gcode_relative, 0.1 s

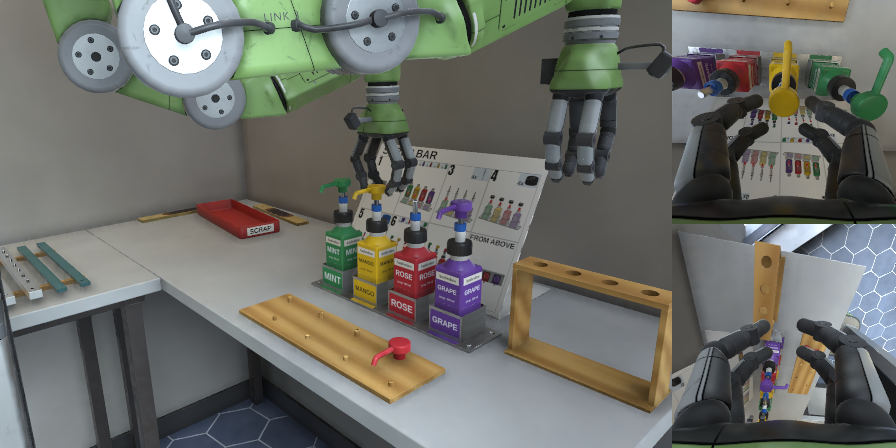R 570 -304 1101, 0 0 -100, -95 -30 0, 29, tips 18 -22 147, 18 22 147, -18 23 147, -18 -22 147. L 555 76 1025, 0 0 -100, -16 99 0, 46, tips 18 30 147, 18 -31 146, -18 -26 146, -18 26 146. Base. Camera -41 -700 1220, 51 82 -27, 84 -54 -3

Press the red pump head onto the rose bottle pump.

T1 G91 G1 X0.0 Y0.0 Z0.0 A0.0 B0.0 C0.0 S28.7
T2 G91 G1 X-1.0 Y-1.1 Z9.2 A0.0 B0.0 C0.0 S44.3
